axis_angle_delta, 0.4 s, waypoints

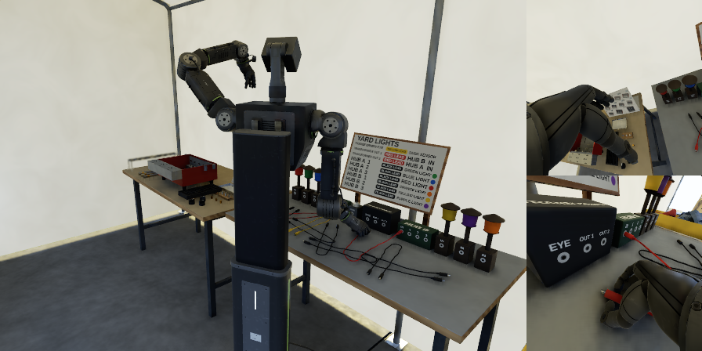R 414 -305 821, 49 -9 -87, -18 -98 0, 15, tips 14 20 90, 14 58 92, 5 36 62, -8 33 56, -18 33 50. L 480 306 1501, 0 0 -100, -100 0 0, 81, tips 13 10 103, 18 -89 104, 3 -90 105, -11 -90 102, -24 -88 86. Base. Camera -1211 -461 1570, 89 37 -28, 38 -92 0

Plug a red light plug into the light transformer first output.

right position: 0.0 0.1 -0.1; gripper: 0.7; thumb: 0.0 0.5 0.0; index: 0.0 -0.5 0.0; middle: 0.0 0.0 -0.1; ring: 0.0 0.0 -0.1; little: 0.0 0.0 -0.1
left position: 0.0 0.0 0.0; rotation: 0.56 -0.83 -0.04 0.1
